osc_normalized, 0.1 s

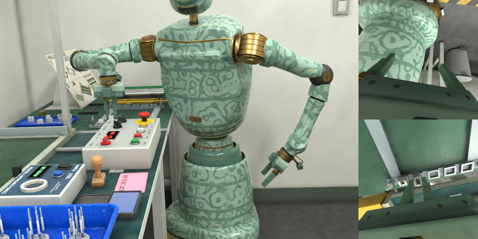R 431 -222 813, 0 0 -100, -49 87 0, 19. L 28 258 485, 23 -59 -77, 93 37 -1, 110. Base. Camera 1510 812 1165, -81 -53 -25, -54 84 -4

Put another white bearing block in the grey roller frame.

[-0.001, 0.001, -0.014, 0.000, 0.000, 0.000, 0.82, 0.000, 0.000, 0.000, 0.000, 0.000, 0.000, -1.00, 0.000, 0.000, 0.000]
